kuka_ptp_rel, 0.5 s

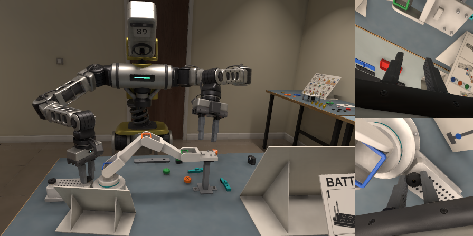R joints 65 34 -69 83 -111 93 -10, 505 -188 67, 0 0 -100, 81 -58 0, 24. L joints 100 50 -94 96 -97 70 -121, 557 214 232, 43 -13 -89, -13 97 -20, 37. Torso joints 474. Base. Camera 1268 3 513, -95 14 -28, 14 99 4

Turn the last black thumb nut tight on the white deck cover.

R: PTP_REL {A1 -4.60, A2 -1.67, A3 7.39, A4 -0.10, A5 -4.81, A6 3.69, A7 61.22}
R: GRIP(0.0)
L: PTP_REL {A1 0.05, A2 -0.04, A3 0.03, A4 -0.08, A5 0.07, A6 0.07, A7 -0.05}
